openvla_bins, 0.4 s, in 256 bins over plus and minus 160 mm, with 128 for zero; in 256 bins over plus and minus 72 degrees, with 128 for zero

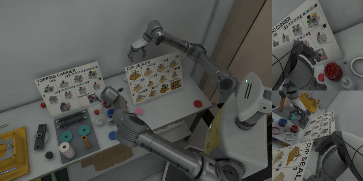R 12 -218 1273, 0 59 81, -97 20 -14, 65, tips 12 10 134, 25 92 136, 6 91 136, -11 44 71. L -209 70 1252, 0 59 81, 71 57 -42, 62, tips 12 -11 134, 26 -90 136, 7 -90 136, -11 -44 70. Base. Camera 1203, -1 -59 -81

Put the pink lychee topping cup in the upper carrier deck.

164 106 165 128 126 126 161 128 128 128 128 128 128 128 128 128 128 128 128 100 187 117 128 125 124 162 128 129 128 128 127 128 128 127 128 128 128 129 128 128 128
